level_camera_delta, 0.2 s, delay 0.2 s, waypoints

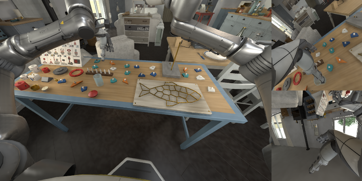R 64 -56 630, -14 -60 78, -92 37 12, 104, tips 9 -10 133, 25 112 135, 6 113 135, -11 113 131. L -161 229 520, 0 100 0, -13 0 -99, 104, tips 9 10 133, 25 -112 135, 7 -113 135, -11 -113 131. Base. Head 7 45. Camera 441, 0 72 70, 100 0 0

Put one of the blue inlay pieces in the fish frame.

R533499515449539532500t500500500i500500500m500500500r500500500 L501499500500500500500 B500499500
